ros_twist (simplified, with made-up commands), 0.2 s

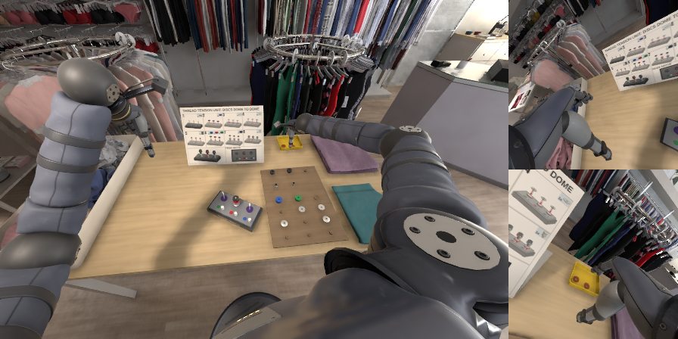R 655 -527 154, 17 -9 -98, 86 -48 19, 85, tips 15 -3 125, 23 95 127, 6 98 126, -10 40 66, -21 39 59. L 609 47 377, 0 0 -100, -100 0 0, 96, tips 15 12 123, 21 -106 124, 4 -106 125, -13 -107 122, -28 -104 102. Base. Camera 120 -38 684, 59 -32 -74, -47 -88 0

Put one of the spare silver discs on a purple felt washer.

right_twist: {linear: {x: -0.189, y: 0.135, z: -0.033}, angular: {x: 0.08, y: 0.17, z: 0.18}}
right_gripper: {position: 0.077}
right_thumb: {thumb_x: 0.000, thumb_y: 0.015, thumb_z: 0.000}
right_index: {index_x: -0.001, index_y: -0.026, index_z: -0.001}
right_middle: {middle_x: 0.000, middle_y: -0.022, middle_z: 0.000}
right_ring: {ring_x: 0.000, ring_y: 0.000, ring_z: 0.000}
right_little: {little_x: 0.000, little_y: 0.000, little_z: 0.000}
left_twist: {linear: {x: 0.000, y: 0.000, z: 0.000}, angular: {x: 0.00, y: 0.00, z: 0.00}}
left_gripper: {position: 0.096}
left_thumb: {thumb_x: 0.000, thumb_y: 0.000, thumb_z: 0.000}
left_index: {index_x: 0.000, index_y: 0.000, index_z: 0.000}
left_middle: {middle_x: 0.000, middle_y: 0.000, middle_z: 0.000}
left_ring: {ring_x: 0.000, ring_y: 0.000, ring_z: 0.000}
left_little: {little_x: 0.000, little_y: 0.000, little_z: 0.000}
cmd_vel: {linear: {x: 0.000, y: 0.000}, angular: {z: 0.00}}
